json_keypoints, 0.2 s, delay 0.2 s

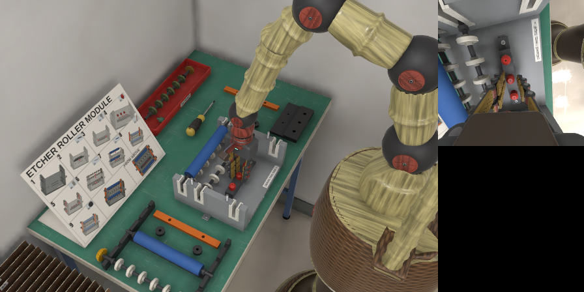R 461 4 47, 0 0 -100, -99 17 0, 29. Base. Camera 95 818 1232, 31 -57 -76, -88 -48 0
{"arm": {"points": [461.2, 4.3, 167.1, 485.1, -0.2, 47.0, 436.9, 8.0, 47.1]}, "base": [0.0, 0.0, 0.000]}

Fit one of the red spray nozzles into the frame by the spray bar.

{"arm": {"points": [461.7, 3.6, 202.7, 485.4, -0.8, 82.7, 437.2, 7.4, 82.8]}, "base": [-0.1, 0.0, 0.000]}
